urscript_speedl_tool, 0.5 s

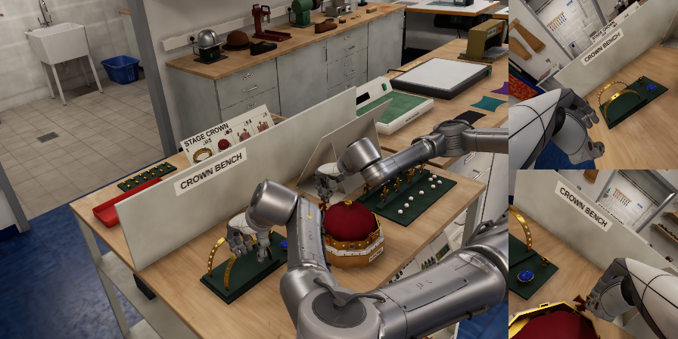R 137 795 1145, -6 100 6, -65 -9 75, 0, tips 18 45 133, 18 57 135, 7 49 68, -11 47 60. L -80 695 800, 0 100 0, 67 0 -74, 34, tips 14 -26 134, 25 -75 135, 7 -75 135, -11 -76 131. Base. Camera 1797, -6 50 86, 99 11 0

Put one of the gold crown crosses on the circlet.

speedl(in_tool([0.001, -0.001, 0.010, 0.00, 0.00, 0.00]), a=5) # right
rq_move(255) # right
set_thumb([0.000, 0.000, 0.000]) # right
set_index([0.000, 0.000, 0.000]) # right
set_middle([0.000, 0.000, 0.000]) # right
set_ring([0.000, 0.000, 0.000]) # right
speedl(in_tool([0.000, 0.000, 0.000, 0.00, 0.00, 0.00]), a=5) # left
rq_move(172) # left
set_thumb([0.000, 0.000, 0.000]) # left
set_index([0.000, 0.000, 0.000]) # left
set_middle([0.000, 0.000, 0.000]) # left
set_ring([0.000, 0.000, 0.000]) # left
set_base([0.000, 0.000, 0.000])
